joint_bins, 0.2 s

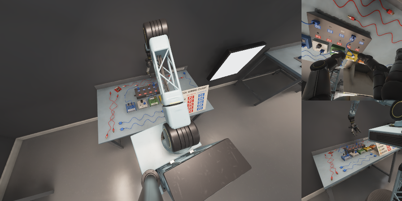R joints 7 56 -8 78 2 62 63, 771 -181 1095, -27 -4 -96, 22 -98 -2, 35, tips 0 -30 176, 30 125 157, 0 28 178, -30 123 159. Torso joints 755. Camera 4 176 1892, 49 -21 -85, -40 -92 0

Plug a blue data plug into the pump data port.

127 123 132 138 119 124 107 58 128 128 128 128 128 128 128 128 128 128 128 128 128
